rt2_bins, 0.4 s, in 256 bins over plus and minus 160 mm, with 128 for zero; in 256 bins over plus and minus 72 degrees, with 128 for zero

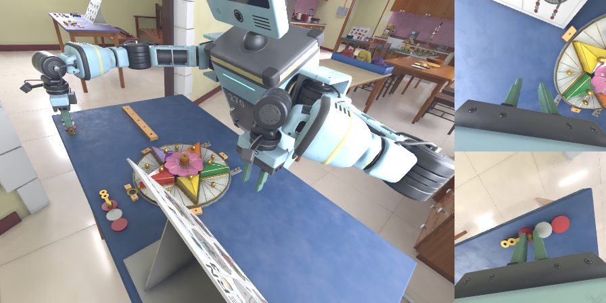R 678 -341 23, 0 0 -100, -17 -99 0, 13. L 374 310 107, 0 0 -100, 10 -100 0, 34. Base. Camera 734 556 495, -58 -57 -58, -76 63 14

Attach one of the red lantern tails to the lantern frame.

0 128 128 137 128 128 128 254 128 128 128 128 128 128 177 128 128 128
